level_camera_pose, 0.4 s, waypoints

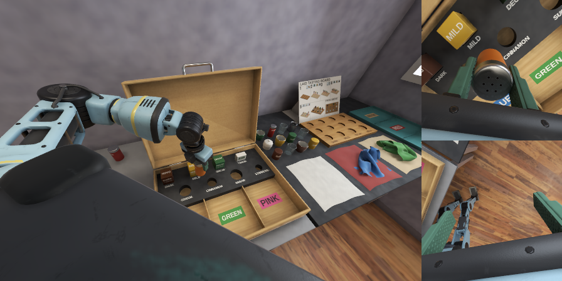R 562 208 84, 0 100 0, 90 0 -43, 110. L -42 459 349, 8 99 11, 80 0 -60, 44. Base. Head 26 43. Camera 1446, 0 68 73, 100 0 0
R641552271500600500590500457110 L489615337508599511580500440044 B500500500 E500500

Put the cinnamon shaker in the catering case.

L501631339509599512580500440034 B499501500
